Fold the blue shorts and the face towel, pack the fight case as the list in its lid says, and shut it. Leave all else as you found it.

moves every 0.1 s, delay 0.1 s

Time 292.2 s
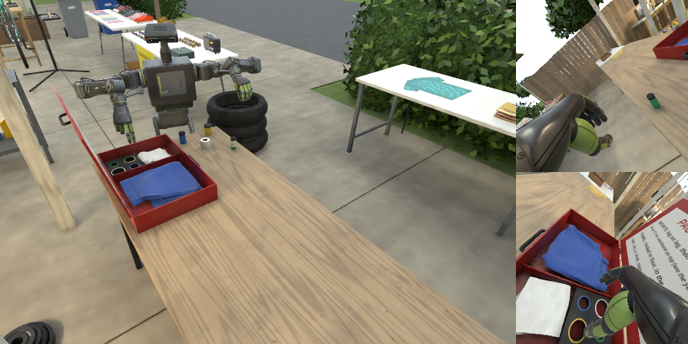C536 R356676576500600500539500408081t515498625i524592626m507595625r490540567l479539559e283644637 L480670667518594471451534580024t515473625i521434625m504434625r488433622l472432610e495654766

R535500521500494500500i500499500
R536501521500494500500t500507501i500495501m500495500r500501498l500500499e518495494
R536501522500494500500t500504500i500499500m500498500r500500499l501500500
R535502522500493499500t500510500i500496500m500496500r500501498l500500498
R534502522500493499500t500498499i500502499m500502500r500500501l500500501
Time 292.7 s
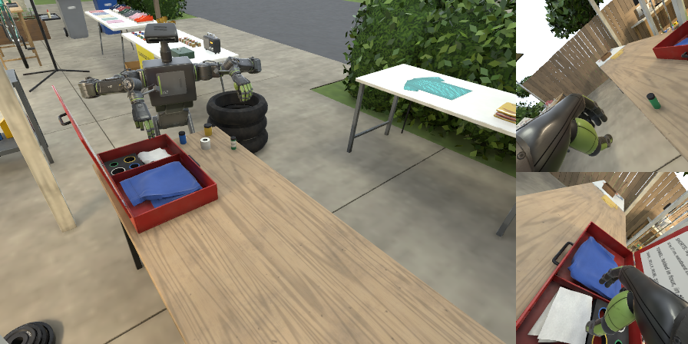C536 R375677587499600500549500413071t515504625i524590626m506591625r490540565l479539559e293643633 L480670667518594471451534580024t515473625i521434625m504434625r488433622l472432610e495654766

R534503521500494500500
R534503521500494500500i500503500
R533504521500494500500e524497496
R532504521500493499500e523497497
R532504521500493499500
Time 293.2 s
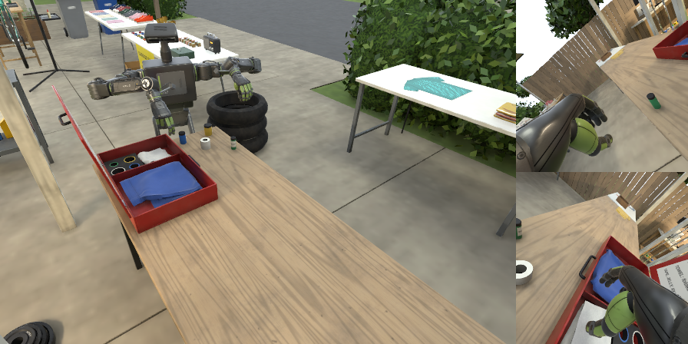C536 R394680598499600500559500419075t515502624i524592625m507592625r490540566l478539560e305642631 L480670667518594471451534580024t515473625i521434625m504434625r488433622l472432610e495654766

R531505521500494500500
R531506521500494500500
R530507521500494499500
R530511520500495499500
R529514520500495500500e526503501
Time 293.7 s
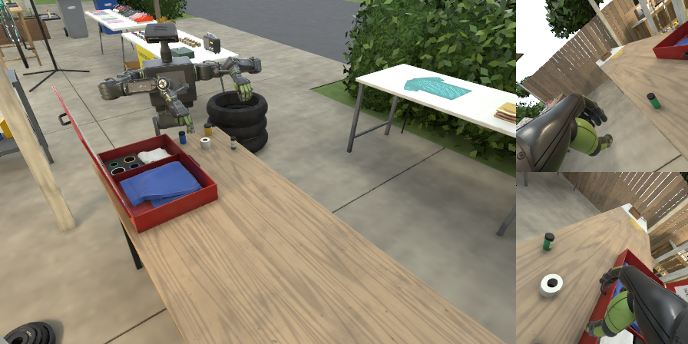C536 R410683608500600500568500426076t515502624i524592626m507592625r490540566l478539560e317643630 L480670667518594471451534580024t515473625i521434625m504434625r488433622l472432610e495654766

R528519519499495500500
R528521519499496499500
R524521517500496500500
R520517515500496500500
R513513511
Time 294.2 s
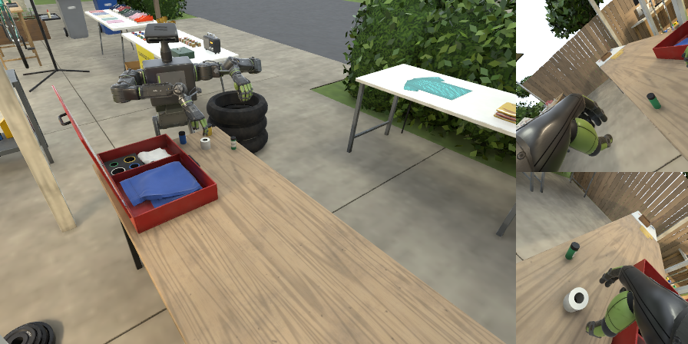C536 R427694619499600500574501433076t515502624i524592626m507592625r490540566l478539560e332648631 L480670667518594471451534580024t515473625i521434625m504434625r488433622l472432610e495654766

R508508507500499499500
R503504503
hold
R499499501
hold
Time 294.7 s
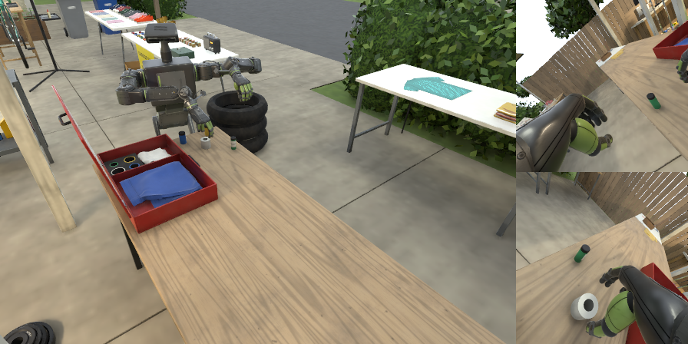C536 R430698621500600500575500434076t515502624i524592626m507592625r490540566l478539560e334650632 L480670667518594471451534580024t515473625i521434625m504434625r488433622l472432610e495654766

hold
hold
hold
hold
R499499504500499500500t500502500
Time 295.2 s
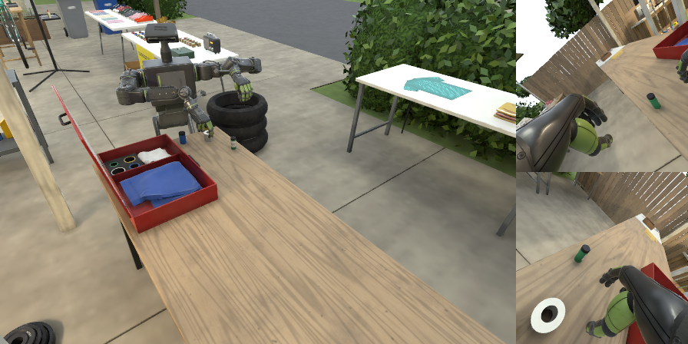C536 R430698622500600500575500434076t515502624i524592626m507592625r490540566l478539560e334650632 L480670667518594471451534580024t515473625i521434625m504434625r488433622l472432610e495654766

R499499508500497500500t500507501i500498500m500497500r500500499l500500499
R499499513500496500500t500502500i500497500l501500500
R500499517500496500500t500507500m500496500l501500499e502496501
R500500521500494500500t500498500m500499500l501500500
R500501523500493500500
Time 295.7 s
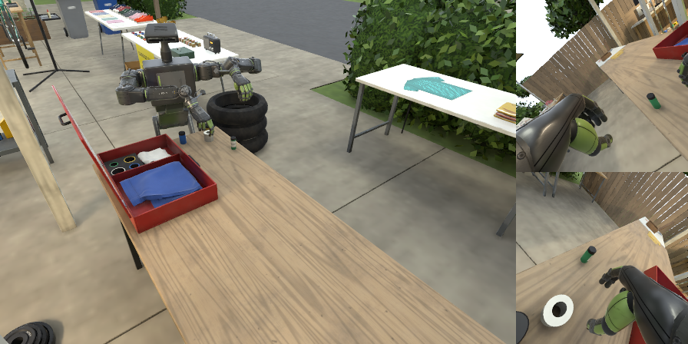C536 R431698628500600500579500439067t515507624i524589625m506589625r490540566l479539559e334649632 L480670667518594471451534580024t515473625i521434625m504434625r488433622l472432610e495654766

R500502521500493500500r500500501
R500503519500493500500
R500503518500492500500
R500505516501492500500
R500510513501493499500
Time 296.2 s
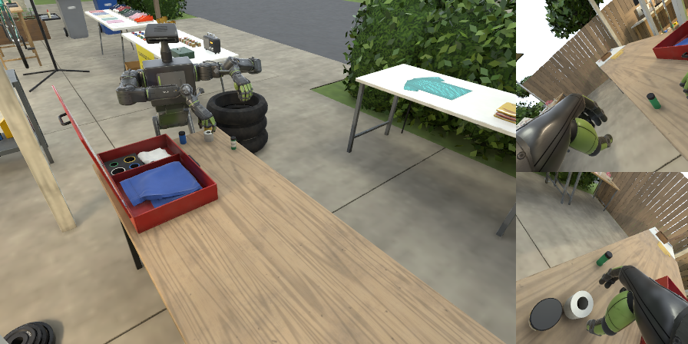C536 R431700638500600500587500451070t515504625i524589625m506589625r490540566l479539559e335651632 L480670667518594471451534580024t515473625i521434625m504434625r488433622l472432610e495654766

R500515510500495499500
R499517505500497500500
R499515503
R499511501
R499507501
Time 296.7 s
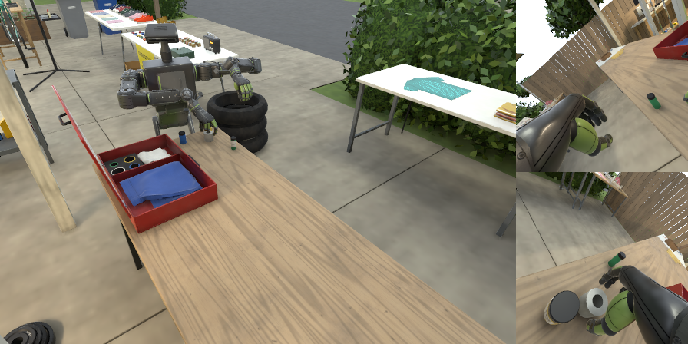C536 R432708642500600500590500457070t515504625i524589625m506589625r490540566l479539559e335656631 L480670667518594471451534580024t515473625i521434625m504434625r488433622l472432610e495654766

Re500498500
hold
hold
hold
hold
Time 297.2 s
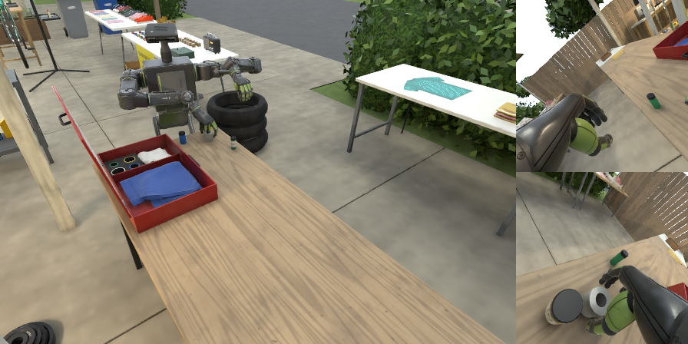C536 R432710642500600500590500457070t515504625i524589625m506589625r490540566l479539559e335656631 L480670667518594471451534580024t515473625i521434625m504434625r488433622l472432610e495654766

hold
R498499500
R498499499
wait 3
R499499501t500504500i500495500m500495500
R499500501
Rm500495500
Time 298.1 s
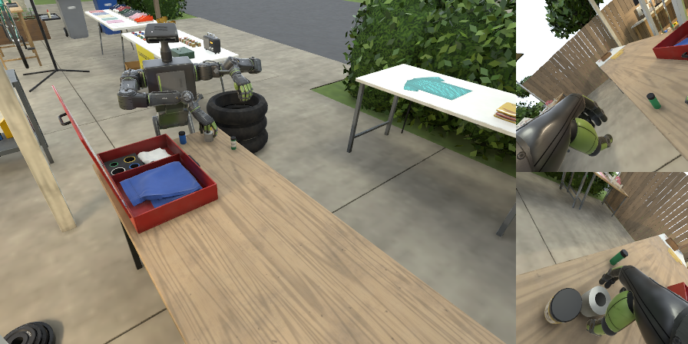C536 R431710641500600500590500457066t515506625i524587626m506587625r490540566l479539559e335656631 L480670667518594471451534580024t515473625i521434625m504434625r488433622l472432610e495654766

R499500501t500503500i500495500m500495500
Rt500504500i500495500m500495500
R499499501i500495500m500495500
Rt500504500i500495500m500495500
Rt500504500i500495500m500495500
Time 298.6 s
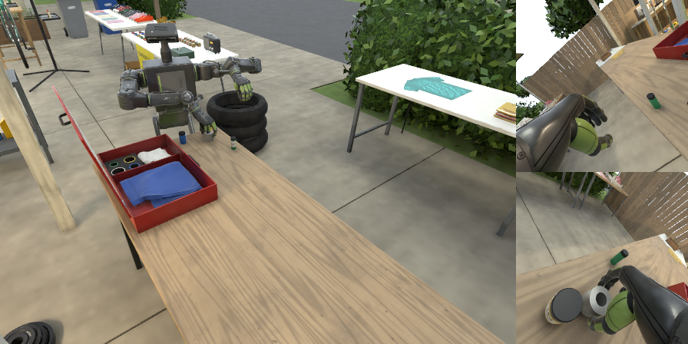C536 R431710642500600500590500457054t515511625i524580626m506580625r490540566l479539559e335656631 L480670667518594471451534580024t515473625i521434625m504434625r488433622l472432610e495654766

Rt500504500i500495500m500495500
Rt500504500i500495500m500495500
Rt500501500i500499500m500499500
Rt500508499i500497499m500497499r500500499l500500499
Rt501515498i499494499m500495498r500500497l500500497
Rt501519497i499492499m500493498
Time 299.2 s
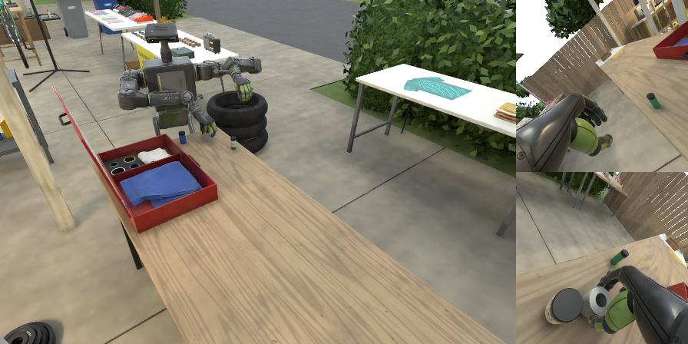C536 R431710642500600500590500457046t515514624i524576625m506575625r490540565l479539558e335656631 L480670667518594471451534580024t515473625i521434625m504434625r488433622l472432610e495654766

Rm500492498r500500497
Rt501518497i499489498m500490498r500500497l501500498
Rl501501498
Rr500500497l500501498
R499498500r500500497l500500498
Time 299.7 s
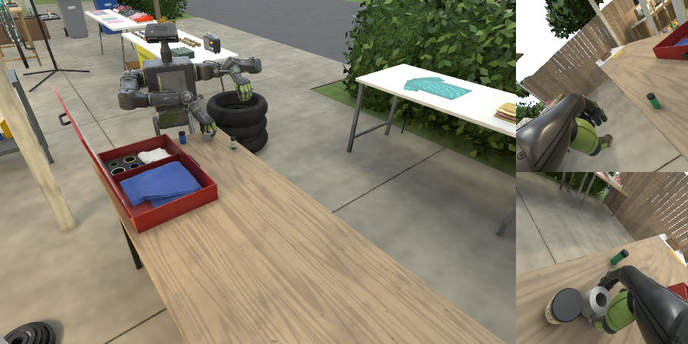C536 R431710642500600500590500457045t515515624i524575625m507574625r490540561l479540555e335656631 L480670667518594471451534580024t515473625i521434625m504434625r488433622l472432610e495654766

R499493500
R499486500r500501497l500500498
R499478499
R498472497499501500500
R495468493499502500500r499501499l500501499
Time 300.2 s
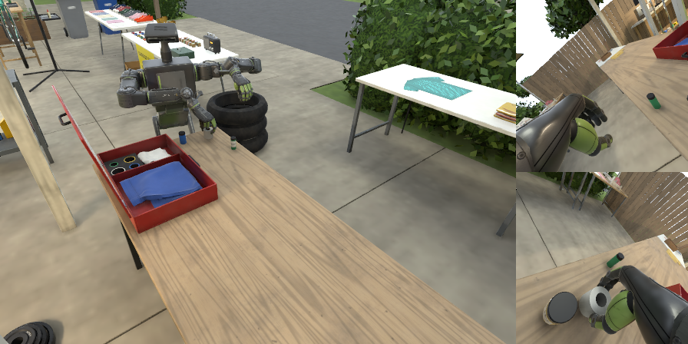C536 R431702641500600500590500456045t515515624i524575625m507574625r491541557l479540552e334652631 L480670667518594471451534580024t515473625i521434625m504434625r488433622l472432610e495654766

R492466488500504500500
R485468481500505500500e486482499
R479470474500505500500r500501499l500501499e480484498
R475474470500506500500e477488498
R473478469500506500500e475493498
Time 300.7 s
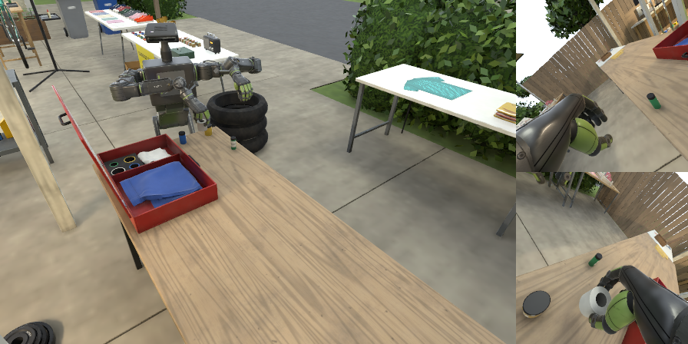C536 R423686629500600500586500448045t515515624i524575625m507574625r490542556l478542551e326644631 L480670667518594471451534580024t515473625i521434625m504434625r488433622l472432610e495654766

R471486471500506500500e475497498
R471492473500506500500e475498499
R471496474500506500500e475499500
R471497474500505500500
R470497474500505500500
